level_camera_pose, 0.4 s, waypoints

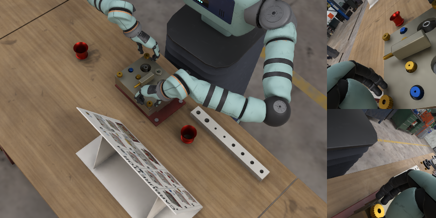R 17 1221 941, 0 100 1, 91 0 -42, 33, tips 13 16 105, 17 63 105, 4 62 105. L 27 1223 741, 0 100 1, 96 0 -30, 34, tips 13 -16 104, 18 -65 106, 3 -62 105. Base. Camera 2143, 5 86 50, 100 -6 0
R504805485500600501591500458033t500500500i500500500m500500500 L507806435500600501596500470034t500500500i500500500m500500500 B500500500

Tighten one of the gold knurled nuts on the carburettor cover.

Rt501500500m501501500 L507805434500600500596500470034i499502500
